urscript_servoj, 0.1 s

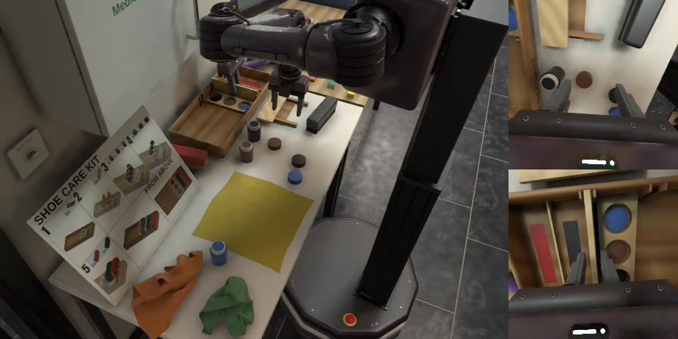R joints 75 -2 -131 27 -62 30 124, 577 -137 812, -14 -1 -99, -10 100 0, 22. L joints 81 4 -109 100 -72 -13 -76, 328 -39 892, 0 0 -100, -99 -14 0, 68. Torso joints 821. Base. Camera -113 927 1781, 34 -58 -74, -87 -50 0
servoj([1.3005, -0.0384, -2.2860, 0.4702, -1.0759, 0.5315, 2.1715]) # right
rq_move(204) # right
servoj([1.4102, 0.0737, -1.9099, 1.7516, -1.2567, -0.2235, -1.3299]) # left
rq_move(97) # left
set_torso([0.821])
set_base([0.000, 0.000, 0.0000])

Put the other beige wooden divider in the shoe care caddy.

servoj([1.3047, -0.0340, -2.2793, 0.4794, -1.0792, 0.5258, 2.1709]) # right
servoj([1.4088, 0.0676, -1.9099, 1.7427, -1.2560, -0.2217, -1.3324]) # left
rq_move(90) # left
set_base([0.000, 0.000, 0.0002])
